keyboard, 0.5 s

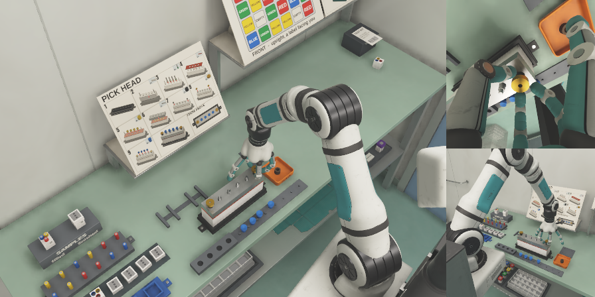R 107 1282 953, 0 100 0, 67 0 -74, 32, tips 0 -24 146, 91 -29 145, 14 19 146, -15 19 146, -90 -29 144. Camera 1409, 0 78 63, 100 0 0

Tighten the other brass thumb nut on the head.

> r1 q56 z4 thumb 0 0 1 index 11 -3 -10 middle 0 1 1 ring 0 1 1 little -12 -5 -10
